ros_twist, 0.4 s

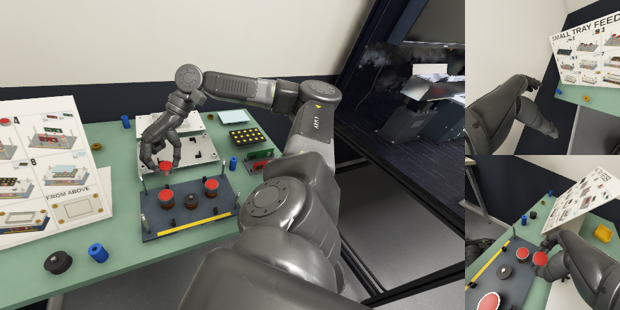R 347 -352 111, -28 23 -93, 65 76 0, 31, tips 15 23 124, 24 69 125, 6 69 125, -10 43 56, -22 41 51. L 500 125 314, 0 0 -100, -100 0 0, 96, tips 15 12 123, 21 -106 124, 4 -106 125, -13 -107 122, -28 -104 102. Base. Head -67 40. Camera 84 -80 487, 22 -71 -67, -91 -39 11

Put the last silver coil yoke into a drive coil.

right_twist: {linear: {x: -0.183, y: 0.037, z: -0.044}, angular: {x: -0.02, y: 0.01, z: 0.82}}
right_gripper: {position: 0.016}
right_thumb: {thumb_x: 0.000, thumb_y: 0.000, thumb_z: 0.000}
right_index: {index_x: 0.000, index_y: 0.000, index_z: 0.000}
right_middle: {middle_x: 0.000, middle_y: 0.000, middle_z: 0.000}
right_ring: {ring_x: 0.000, ring_y: 0.000, ring_z: 0.000}
right_little: {little_x: 0.000, little_y: 0.000, little_z: 0.000}
left_twist: {linear: {x: -0.002, y: 0.000, z: 0.001}, angular: {x: 0.00, y: 0.00, z: 0.00}}
left_gripper: {position: 0.096}
left_thumb: {thumb_x: 0.000, thumb_y: 0.000, thumb_z: 0.000}
left_index: {index_x: 0.000, index_y: 0.000, index_z: 0.000}
left_middle: {middle_x: 0.000, middle_y: 0.000, middle_z: 0.000}
left_ring: {ring_x: 0.000, ring_y: 0.000, ring_z: 0.000}
left_little: {little_x: 0.000, little_y: 0.000, little_z: 0.000}
cmd_vel: {linear: {x: 0.000, y: 0.000}, angular: {z: 0.000}}
head: {pan: 0.00, tilt: 0.00}
